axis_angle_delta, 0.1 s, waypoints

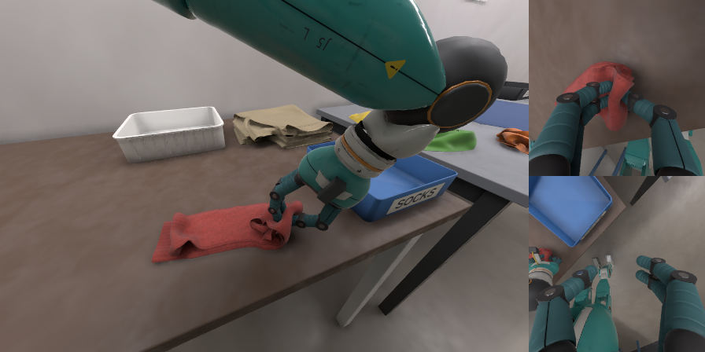R 415 -317 280, 0 1 -100, -20 -98 -1, 55, tips 0 -37 145, 12 35 147, -12 35 147. L 410 0 25, 15 46 -88, -26 -84 -48, 6, tips 0 11 144, 12 -12 146, -12 -12 146. Base. Head 8 35. Camera 195 12 257, 81 11 -57, 14 -99 0

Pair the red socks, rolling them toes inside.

right position: 0.0 0.1 0.0; gripper: 5.5; thumb: 0.0 0.0 0.0; index: 0.0 -0.1 0.0; middle: 0.0 0.0 0.0
left position: 0.0 0.4 0.2; rotation: -0.91 0.25 0.34 5.1; gripper: 0.3; thumb: 0.0 -0.1 0.0; index: 0.0 0.2 0.0; middle: 0.0 0.1 0.0
base: 0.0 0.0 0.0
head: -0.3 -0.7
